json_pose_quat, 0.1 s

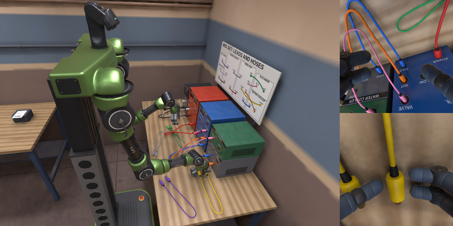R 560 -76 2, 1 15 -99, -100 7 0, 29, tips 0 -24 130, 12 22 131, -12 23 130. L 461 225 259, 24 -14 -96, 50 87 0, 60, tips 0 39 137, 12 -38 138, -12 -38 138. Base. Camera 145 -805 1061, 20 80 -56, 98 -21 4
{"right": {"position": [0.560, -0.076, 0.002], "rotation": [0.056, -0.681, 0.728, 0.052], "gripper": 0.029, "thumb": [0.000, -0.024, 0.130], "index": [0.012, 0.022, 0.131], "middle": [-0.012, 0.023, 0.130]}, "left": {"position": [0.461, 0.225, 0.259], "rotation": [0.135, 0.256, 0.957, -0.037], "gripper": 0.060, "thumb": [0.000, 0.039, 0.137], "index": [0.012, -0.038, 0.138], "middle": [-0.012, -0.038, 0.138]}, "base": [0.000, 0.000, 0.000]}

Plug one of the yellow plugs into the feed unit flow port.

{"right": {"position": [0.559, -0.076, 0.000], "gripper": 0.025, "thumb": [0.000, -0.020, 0.128], "index": [0.012, 0.019, 0.130], "middle": [-0.012, 0.021, 0.130]}, "left": {"thumb": [0.000, 0.038, 0.137], "index": [0.012, -0.037, 0.138], "middle": [-0.012, -0.037, 0.138]}}
